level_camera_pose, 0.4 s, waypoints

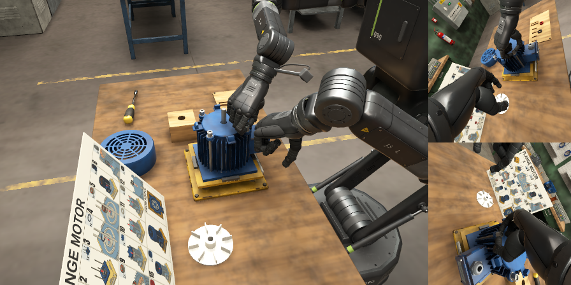R 76 521 680, -10 99 8, -59 0 -80, 3, tips 18 33 106, 18 60 108, 7 43 74, -10 40 66, -21 39 59. L 125 460 508, 0 100 0, 72 0 -69, 22, tips 15 -21 124, 16 -72 125, 6 -44 74, -10 -40 66, -22 -39 59. Base. Camera 702, -1 64 77, 100 1 0
R519630420490599508441500420003t500500500i500500500m500500500r500500500l500500500 L531615377500600500572500431022t500500500i500500500m500500500r500500500l500500500 B500500500

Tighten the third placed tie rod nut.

R519630420490599508437500422000t500504500i500498500m499500501 Li500499500r500499499l501500500
